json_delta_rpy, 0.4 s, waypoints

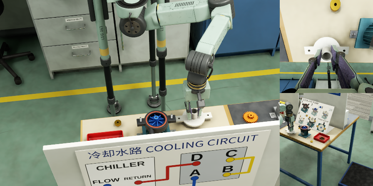R 662 148 48, 0 0 -100, -6 -100 0, 25. Camera 1504 -140 1115, -67 8 -73, 17 98 -5

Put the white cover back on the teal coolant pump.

{"arm": {"position": {"x": 1.9, "y": -8.4, "z": 96.7}, "grip": 0.13}}
